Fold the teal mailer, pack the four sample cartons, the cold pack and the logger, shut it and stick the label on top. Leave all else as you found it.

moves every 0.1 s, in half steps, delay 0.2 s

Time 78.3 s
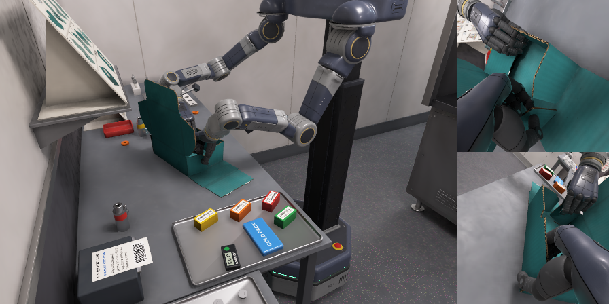C530 R460638519505599488543487411024t523530622i519570625m505568625r488581622l473581610e489597609 L472635466469594485544500410000t518464606i520450606m507455563r490457556l478458551e556616483

R544502506502516501500t494515495i502483496m500493498r500495499
R544502506502516501500t494514495i502482495m500492498
R543502504504516500500t493514495i502481495m500492498r500495499
R532502503504510500500t493516494i502481494m500492497r500494499
R517504502
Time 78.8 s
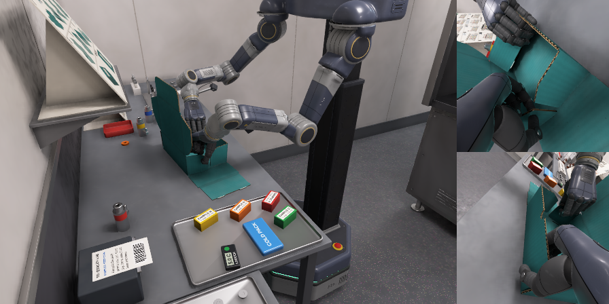C530 R471638520503599486524486404012t525539620i518567625m505565625r488579621l473581610e500604616 L473635466469594485544500410000t517464606i520450606m507455563r490457556l478458551e556616483

Rt493516494i502480494m500491497
hold
Rt495515494r500494499 Li503514490
R500502509504496500500t496507498i501491498m500496498r500497500
R495502520506502501500t499500500i500499500m500500499r500499500l500499500e496490512
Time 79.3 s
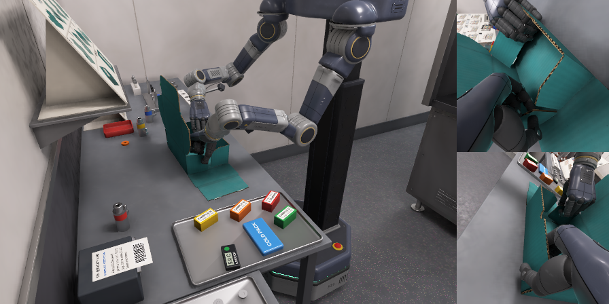C530 R474638520502599486519486403009t525541619i518566625m504563625r487577621l473581610e501605617 L473635466469594485544500410000t516464606i520450606m507455562r490457556l478458551e556616483

R488502530506508501500t499498501i500501500m500501500r500501500l500501500
R483500534506510501500t499500500i501499500m500499499r500499500
R487500527506508501500t500498500i501500500m500499499r500499500
Rt500497500i500502500m500501499r500501500l500503500 Lt504481488
R496502504502502501500t497483503i501512500m500513499r500509500l500511498
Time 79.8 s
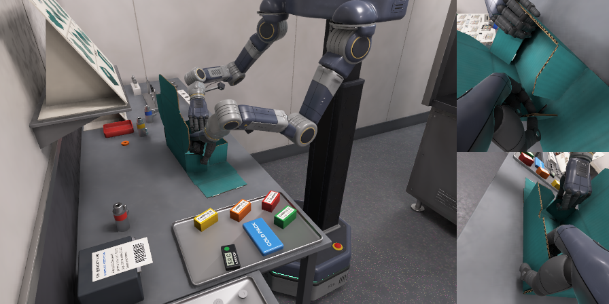C530 R471637525501599488512488401012t525541620i518568625m505566626r487581622l473581610e504605621 L472635466469594485544500410000t514465606i520450606m507454562r490457556l478458551e556616483

Rt494476504i502519499m500516499r500512500l500513497
R498500504t493477504i502519499m499517499r500514499l500509498
Rt494485502i502508500m499510500r500506499l499504499
Rt496492501i501498501m500502501r500498500l499502500 Lt506480488i503513491
Ri501494501m500498501r500493500l499498501
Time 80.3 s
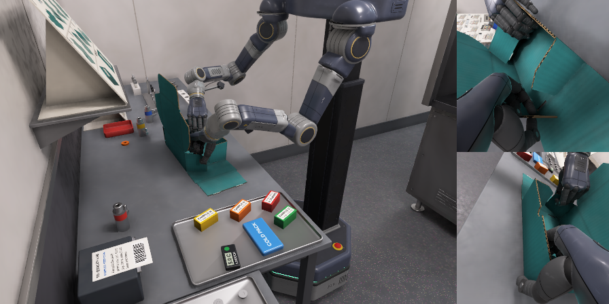C530 R471638526501599489511489401054t519517624i520588624m504584624r488595622l473595607e504605621 L472635466469594485544500410000t514465606i520450606m507454562r490457556l478458551e556616483

Rt498498500r500492500
Rr500493500
Rr500494500l500498501
Rr500495500l500498501
Rr500495500
